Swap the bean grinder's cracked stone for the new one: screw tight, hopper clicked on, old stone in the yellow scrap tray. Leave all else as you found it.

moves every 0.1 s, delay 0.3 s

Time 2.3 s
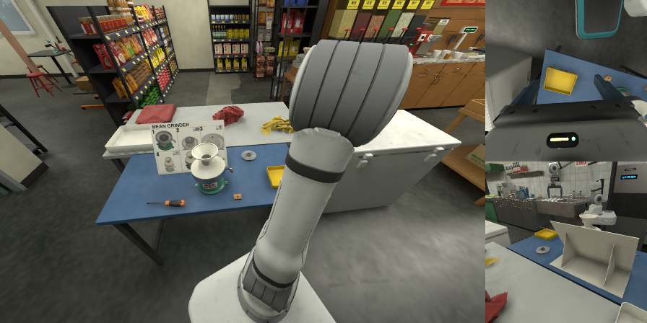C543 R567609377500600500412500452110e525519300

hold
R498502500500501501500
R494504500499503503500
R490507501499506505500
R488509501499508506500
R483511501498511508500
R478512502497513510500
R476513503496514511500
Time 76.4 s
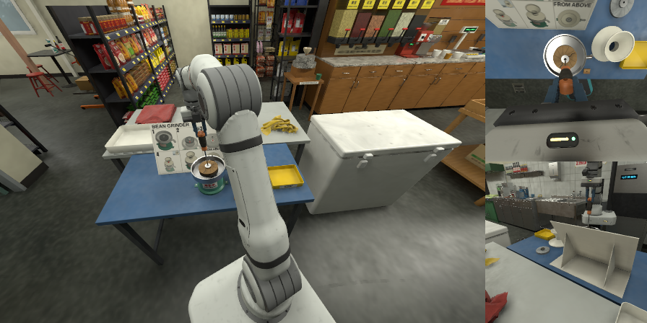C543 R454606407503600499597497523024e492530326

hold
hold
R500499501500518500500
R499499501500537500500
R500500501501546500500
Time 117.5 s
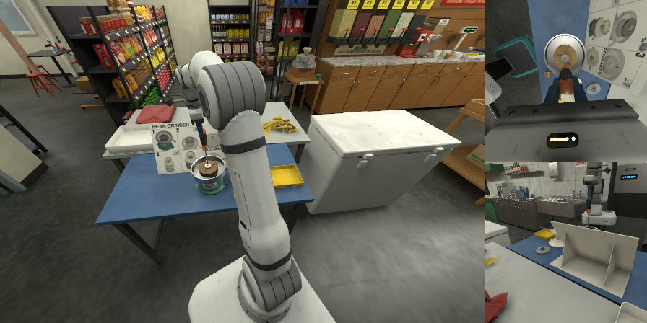C543 R455604407501600503476497597024e493528323

R500501500
R500502500
R500503500
R500502500
R500502500
R500503499
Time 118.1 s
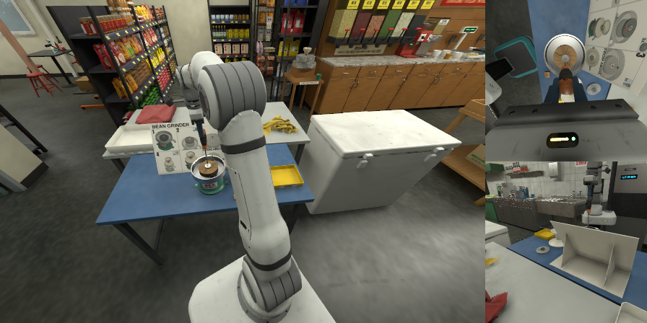C543 R455604407501600503476497597024e493528323

R500503499
R500502500
hold
hold
R501503500500486500500
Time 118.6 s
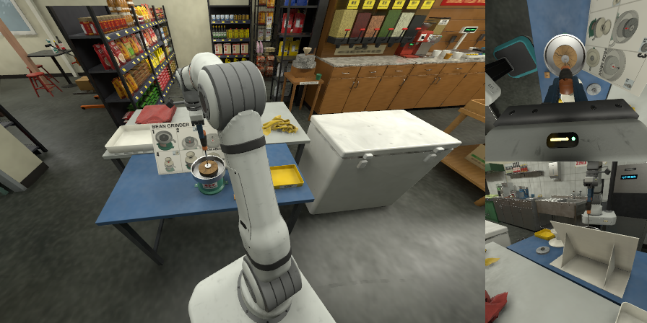C543 R455605407501600503476497597024e493528323

R501503500500471500500
R501503500500464500500
R500503501500463499500
R500503501500463499500
R500503500500463500500
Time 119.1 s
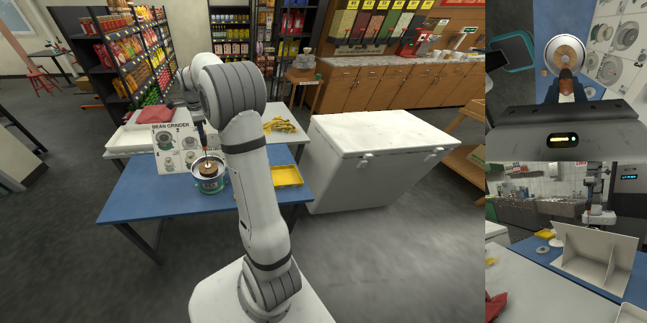C543 R455605407500600504458497591024e493528323

R501502500500463500500
R501502500500462500500
R500502501500462500500
R500502501500463500500
R500502500500463500500
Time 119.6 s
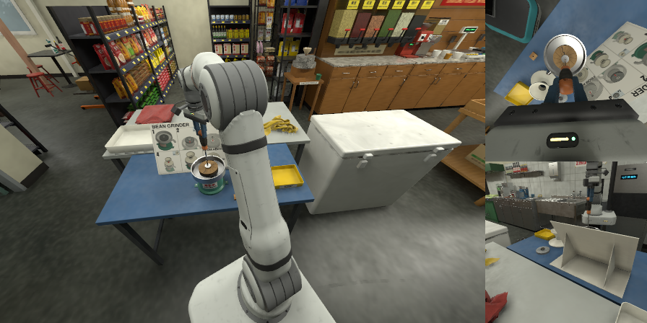C543 R455605408499600504412497547024e494528323

R500502500500463500500
R500503500500463500500
R500503501499463500500
R500503501499463500500
R500503501499463500500
